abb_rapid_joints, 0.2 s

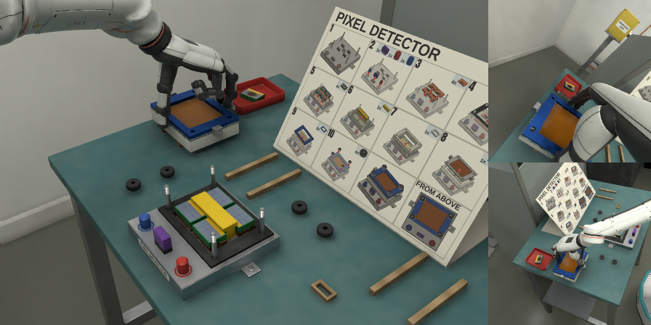R joints -20 22 86 -43 51 38, 732 186 53, 0 -1 -100, 97 -24 0, 130, tips 22 -9 177, 34 143 178, 9 142 178, -14 57 94, -30 55 85. Torso joints 355. Base. Camera 68 -517 611, 61 52 -59, 64 -77 -2
MoveAbsJ [-20.3,22.2,86.3,-43.3,50.8,37.8], vmax, fine, tool0;
g_MoveTo 129.9;
Set_thumb [21.7,-8.7,176.6];
Set_index [33.6,142.5,178.4];
Set_middle [9.2,142.4,177.6];
Set_ring [-14.2,57.3,93.7];
Set_little [-30.4,55.5,84.6];
Set_torso [354.9];
Set_base [0.0,0.0,0.0];

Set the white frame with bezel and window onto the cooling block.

MoveAbsJ [-20.3,22.3,86.8,-43.5,50.1,38.4], vmax, fine, tool0;
g_MoveTo 130.1;
Set_thumb [21.7,-8.2,176.6];
Set_index [33.7,142.6,178.6];
Set_middle [9.2,142.1,177.6];
Set_ring [-14.3,57.4,93.4];
Set_little [-29.8,55.3,84.6];
Set_base [0.1,0.0,0.0];
